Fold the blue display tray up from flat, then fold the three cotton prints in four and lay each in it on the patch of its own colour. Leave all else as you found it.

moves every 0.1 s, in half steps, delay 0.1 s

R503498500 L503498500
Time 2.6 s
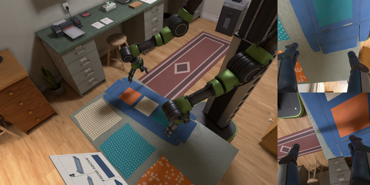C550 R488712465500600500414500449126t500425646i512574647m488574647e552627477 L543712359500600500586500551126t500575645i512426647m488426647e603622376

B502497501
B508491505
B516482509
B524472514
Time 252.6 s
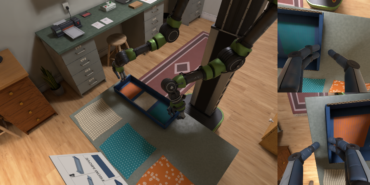C550 R454721469500600499572499430022t500480646i512520647m488520647e542647493 L543721382499600500572501430022t500520645i512482646m488481646e611645417

Ri500506503 L500522497i500499501
Rm500507503
L503520497m500498502
L504520499i500498502
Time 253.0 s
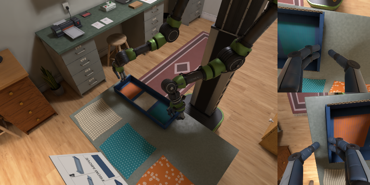C550 R454721469500600499572499430023t500480646i512520647m488520647e542647493 L543722382498600501572501430021t500520645i512482645m488482645e611645417

L504522499m500498502
hold
L504522499m500497502
Rm500506503 L506524500i500497503
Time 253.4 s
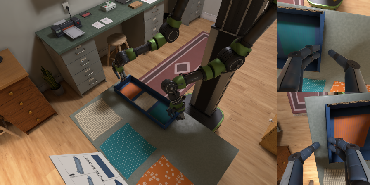C550 R454721469500600499572499430023t500480646i512520647m488520647e542647493 L542722382498600501572502430020t500520645i512483645m488483645e611645417

Li500496503m500496503
Ri500505503
Li500495503m500495503
hold
L506526498i500494503m500494503
Li500494504
Li500493504
Lm500493504
Rm500505503 L506526500i500493504
Rm500505502 Lm500493504
R504520502t500496500i500509502m500509502 L506520500t500505500i500487504m500487503
R504494502t500488500i500519502m500519501 L506494500t500513500i500476503m500477502
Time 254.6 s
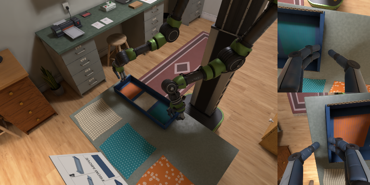C550 R454721469500600499571499430023t500480646i512519647m488519647e542647493 L543722382498600501572502430022t500521645i512482646m488482646e611645417

R506466500t500480500i500531500m500531500 L504464499t500520500i500465501m500465500
R514446488503494500500t500483500i500533499m500533499 L495434497497508497500i500478498m500481498
R522436476501486502500i500516498m500513498 L495432494499516498500i500496497m500496498
R533448462501476502500i500498499m500497499 L495452491499526498500i500506498m500505499
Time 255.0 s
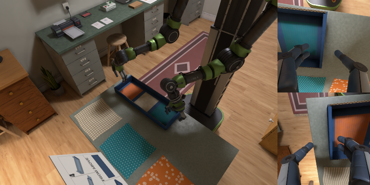C550 R454715468501600500573500432072t500460646i512550647m488550647e545648494 L542716381500600500569500428069t500540645i512453647m488454647e613646417

R540464448500470500500i500491500m500491500 L491468487500532500500
R540478439500468500500i500492500m500493500 L487480482500536500500i500504500m500503500
R539482435500466500500 L483484480500536500500
R539484435500466500500 L482486481500536500500
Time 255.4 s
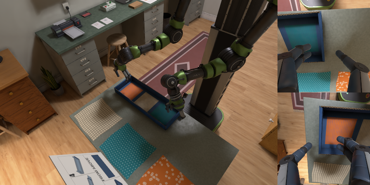C550 R461710458500600501585500447065t500459646i512541647m488541647e549649494 L540711378500600501553500415064t500541645i512460646m488459646e613646417

R542484435500464500500i500499500m500499500 L483484483498536501500
R542482435500464500500 L484482485498538501500
R542482435498464501500 L486482483498538501500
R537484435500466500500 L485486479500538500500
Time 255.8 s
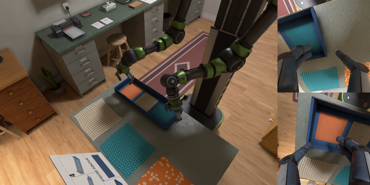C550 R466707448500600501593500463064t500459646i512541647m488540647e553650493 L537709376500600500537500407064t500541645i512460646m488459647e613646417

R528488431499466498500 L482488473500536500500
R523492428499466498500 L480490470498536501500
R520494428500464500500 L480492467498536501500
R520494431498464501500 L480490467498538501500
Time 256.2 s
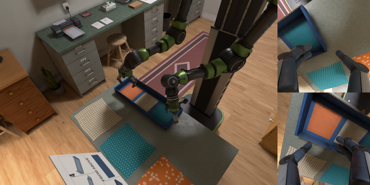C550 R470706437500600501598500481064t500459646i512541647m488540647e553650490 L533707372500600500517500401064t500541645i512460646m488459647e613646416

R520492431498464501500 L481490469498538501500
R520490431498466501500 L481490469498538501500
R520490431500466500500 L481490469498536501500
R520492431500466500500 L480490467498536501500
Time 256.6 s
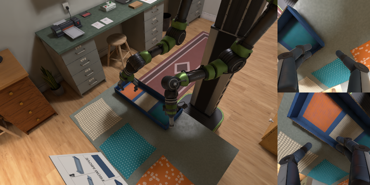C550 R473705426500600501600500500064t500459646i512541647m488540647e553649487 L530706366500600499496499400064t500541645i512460646m488459647e612645414

R519492429500464500500 L481490469498538501500
R519492429500464500500 L481490469498538501500
R520492431498464501500 L481490469498538501500
R520490431498466501500 L481490469498536501500
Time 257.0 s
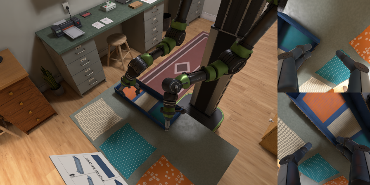C550 R476704415499600501598500520064t500459646i512541647m488540647e551647482 L526704361500600499476499403064t500541645i512460646m488459647e611644412

R520492431498466501500 L481490469498536501500
R520492431500466500500 L480490467498536501500
R519492429500464500500 L480490467498538501500
R520492431500464500500 L480490467500538500500
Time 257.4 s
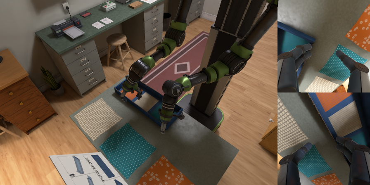C550 R478703403499600501592501538064t500459646i512541647m488540647e549645477 L523703356500600498457498410064t500541645i512460646m488459647e610643409

R519490429498464501500 L481490469500538500500
R520492431498466501500 L480488470498536501500
R518490432498466501500 L481490469498536501500
R520492431500466500500 L481490469498536501500
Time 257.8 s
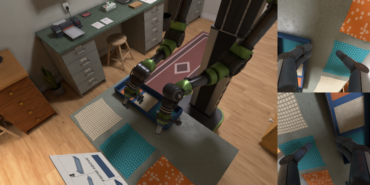C550 R481702392498600501583501556064t500459646i512541647m488540647e548642472 L520702351500600498439498421064t500541645i512460646m488459647e608641406

R518492435500466500500 L481490469498536501500
R512494453 L486492478498526501500
R509496474499486498500
hold
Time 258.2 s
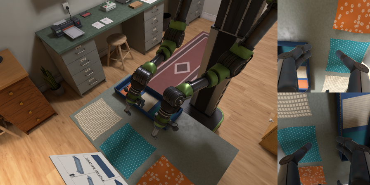C550 R483701383498600501574501567064t500459646i512541647m488540647e546639466 L517701347499600498427498431064t500541645i512460646m488459647e606639403

hold
hold
hold
hold
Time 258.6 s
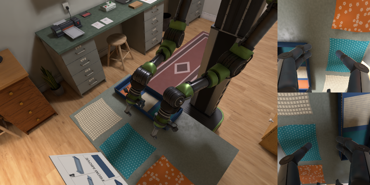C550 R483701383499600500573501568064t500459646i512541647m488540647e546639466 L517700347499600498427498432064t500541645i512460646m488459647e606639403

L503498500
R500498503 L504498502
L507496502
L505498503
hold
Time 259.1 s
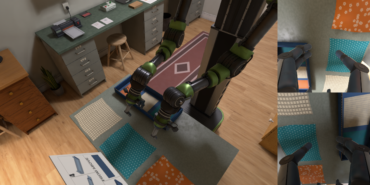C550 R483701383499600500574501568064t500459646i512541647m488540647e546639466 L517700347499600498427498432064t500541645i512460646m488459647e606640403

hold
hold
R501500502 B502500500
B509498501
B520496501
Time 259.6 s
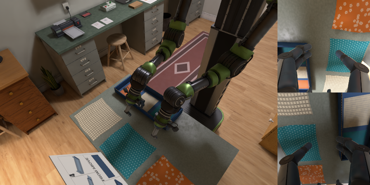C550 R483700383499600500574501568064t500459646i512541647m488540647e544639465 L517700346499600498427497432064t500541645i512460646m488459647e605640402

B531494502
R493504498500500500500 B539493503
L495504497 B544493504
B547492503
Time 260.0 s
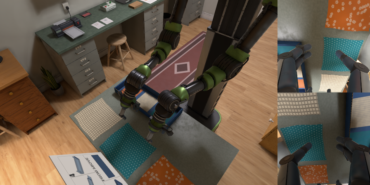C550 R472701374499600500573501568064t500459646i512541647m488540647e531639456 L506700338499600498427497431064t500541645i512460646m488459647e592639393

B545492503
B541493503
B533494503
B524496502
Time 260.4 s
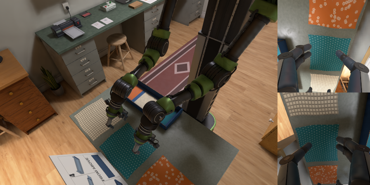C550 R456701362499600500572501569064t500459646i512541647m488540647e517639446 L491701326499600498428498431064t500541645i512460646m488459647e579640384

R505496503 B513498501
hold
hold
hold
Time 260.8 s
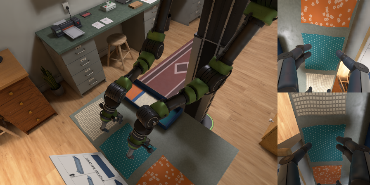C550 R453701359499600500572501569064t500459646i512541647m488540647e515640445 L488700324499600498428498430064t500541645i512460646m488459647e576640382

hold
hold
hold
hold
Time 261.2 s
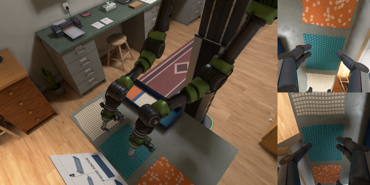C550 R453701359499600500572501569064t500459646i512541647m488540647e514639444 L488700324499600498428498430064t500541645i512460646m488459647e576640382

hold
hold
hold
R501508502e496504495 L501508502e495506497
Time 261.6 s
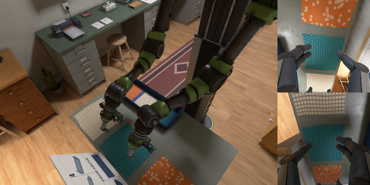C550 R453701359498600500572501569064t500459646i512541647m488540647e514639444 L488700324499600498428498430064t500541645i512460646m488459647e576640382

R500524500e496520495 L500524500e495520497
R500544500e496538495 L500544500e495538497
R500558500e496548495 L500558500e495548497
R501564502e496552495 L501564502e496552498
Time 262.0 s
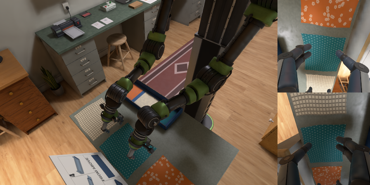C550 R453705359499600500572501569064t500459646i512541647m488540647e514644444 L488705324499600498428498430064t500541645i512460646m488459647e576645382

R501560502e497552497 L503562503e496552498
R503556503e497552497 L503556503e497552497
R503554503e497552497 L503554503e497552497
R501552502e497552497 L501550502e497552497
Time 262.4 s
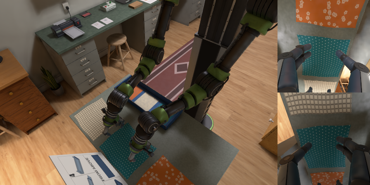C550 R453716359498600500572501569064t500459646i512541647m488540647e514653444 L488716324499600498428498430064t500541645i512460646m488459647e576653382

R501542502e497554497 L501542502e497554497
R501526502e497540497 L503526500e497540497
hold
L503502500
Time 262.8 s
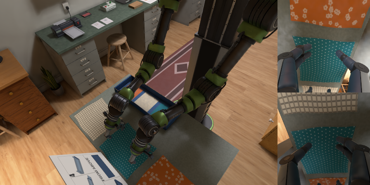C550 R453722359498600500572501569064t500459646i512541647m488540647e514660444 L488721324499600498428498430064t500541645i512460646m488459647e576661382

hold
hold
hold
hold
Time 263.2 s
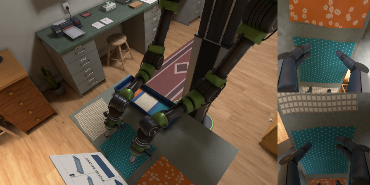C550 R453722359498600500572501569064t500459646i512541647m488540647e514660444 L488722324499600498428498430064t500541645i512460646m488459647e576661382

R496518501499500498500 L491518502502500499500
R493536501500500497500 L484538503504502499500
R493548501 L481550503
R494548500 L488552502
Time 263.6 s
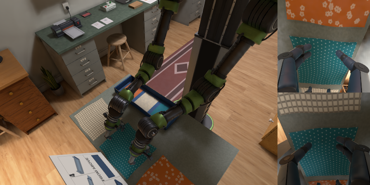C550 R452726359500600500572500569064t500459646i512541647m488540647e513659443 L486726324500600499428499431064t500541645i512460646m488459647e573659380

R497540500 L494542500502500499500
R500532500 L501532502
L501518502
R501508502
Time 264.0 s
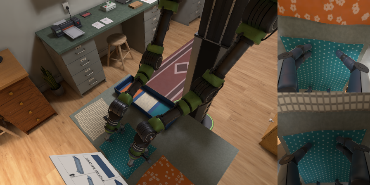C550 R452732359500600501572500569064t500459646i512541647m488540647e512658442 L485732324500600500428500431064t500541645i512460646m488459647e571657379

hold
R501500502
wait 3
R501502502 L503502500
R501504502 L501504502
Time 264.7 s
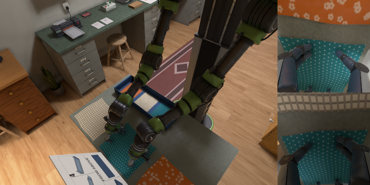C550 R452733359500600500572500569064t500459646i512541647m488540647e512658442 L485733324500600500428500431064t500541645i512460646m488459647e571657379

R501506502 L501506502
R501508502
Ri500499500 L503506503m500501500
R501506502t500499499
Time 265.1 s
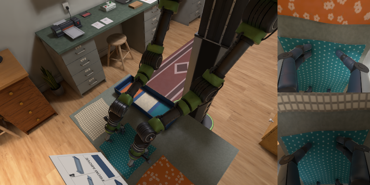C550 R452733359500600500572500569064t500459646i512541646m488541647e511657441 L485733324500600500428500431064t500541645i512460646m488459646e570656379

Rm500499500
hold
Ri500498500
Li500499501
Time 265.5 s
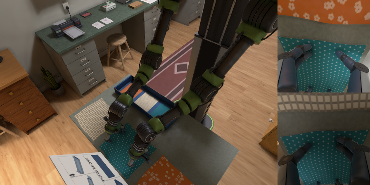C550 R452733359500600501572500569065t500459645i512541646m488541646e511657441 L485733324501600500428501431064t500541645i512460646m488460646e570656379

Rm500498500 L503504500
Rt500500501
Ri500498501
Rm500498501 Lm500501501
R503506503500500497500i500497501 L501504502500500500500
R503506503502500496500 L501504502502500499500
hold
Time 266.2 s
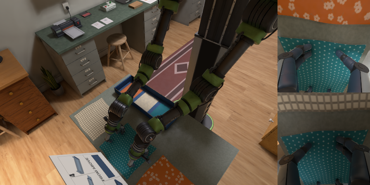C550 R451733359501600501572499569063t500459646i512540647m488539647e511657440 L485733324501600501428501431064t500541645i512460647m488460647e570656378

R503506503i500498500
Rm500501500
R504506505502500499500 Lm500502500
Rt500499500
Ri500500499
Lt500501501
hold
Ri500501500m500501499 Lm500502499
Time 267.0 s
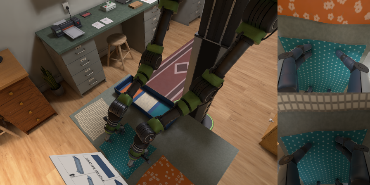C550 R451733359501600501572499569063t500459645i512538646m488539647e511657440 L485733324501600501428502431064t500541645i512460647m488460647e569656378

hold
Rt500505500i500495500m500495499 Lt500495500i500505500m500505500
Rm500495500 Lm500505500
R503506503
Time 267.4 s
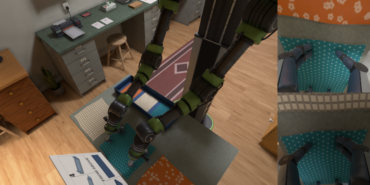C550 R451733359501600501572499569059t500461645i512536646m488537646e511657440 L485733323501600501428501431059t500539646i512461647m488464647e570656378

Rt500505500i500495500m500495500 Lt500495500i500505500m500505500
Rt500505500i500495500m500495500 Lt500495500i500505500m500505500
Rt500505500m500495500 Lt500495500i500505500m500505500
R504508505t500505500i500495500m500495500 Lt500495500i500505500m500505500
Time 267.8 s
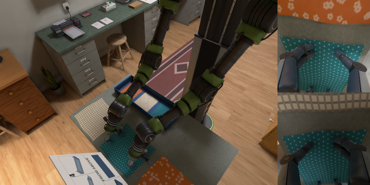C550 R451733359501600501572499569051t500464645i512532646m488532646e511657440 L485733323501600501428501431052t500536646i512465647m488469646e570656378

Rt500505500i500495500m500495500 Lt500495500i500505500m500505500
Rt500505500m500495500 L504506502502500499500t500494500i500505500m500505500
Ri500496500m500496500 Lt500494500i500505500m500505500
Rt500505500i500496500m500496500 Lt500494500i500505500m500505500
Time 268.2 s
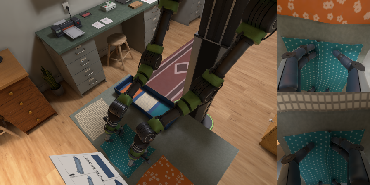C550 R451733358501600501572499569042t500468645i512527646m488527646e511657440 L485733323501600501428501431043t500532646i512469647m488475646e569656378

Ri500496500m500496500 L505504503t500494500i500505500m500505500
R505506506t500504500i500496500m500496500 Lt500494500i500505500m500505500
Rt500504500i500496500m500496500 L505506503t500494500i500505500m500505500
R505508506t500504500i500496500m500496500 Lt500494499i500505500m500505500
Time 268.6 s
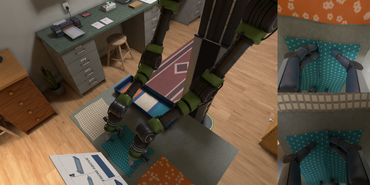C550 R451733359501600501572499569034t500471645i512522646m488522646e511657440 L485733323501600501428501431031t500526646i512475647m488481646e570656378

Rt500504500i500496500m500496500 Lt500494499i500505500m500505500
Rt500504500i500496500m500496500 Lt500494500i500505500m500505500
Ri500496500m500496500 Lt500495500i500505500m500505500
Rt500504500i500496500m500496500 Lt500495500i500505500m500505500
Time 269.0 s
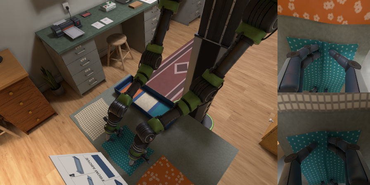C550 R451733359501600501572499569027t500474645i512518646m488518646e511657440 L485733324501600501428502431022t500521646i512479647m488486647e569656378

Ri500496500m500496500 Lt500494500i500505500m500505500
Rt500504500i500496500m500496500 Li500505500m500505500
Ri500496500m500496500 Lt500495500i500505500m500505500
R504506505t500503500i500496500m500496500 Lt500494500i500505500m500505500
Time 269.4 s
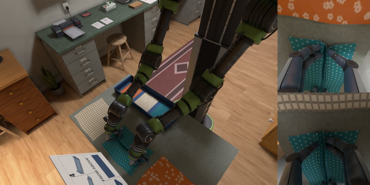C550 R451733359501600501572499569018t500478645i512514646m488513646e511657440 L485733324501600501428502431011t500516646i512484647m488491647e569656378

Rt500503501i500496500m500495500 Li500505500m500506500
Rt500503501i500496500 Lt500494500i500505500m500506500
Rt500503501i500496500m500495500 Lt500494500i500506500m500506500
Rt500504500i500496500m500495500 L504506502t500493499i500506500m500501499
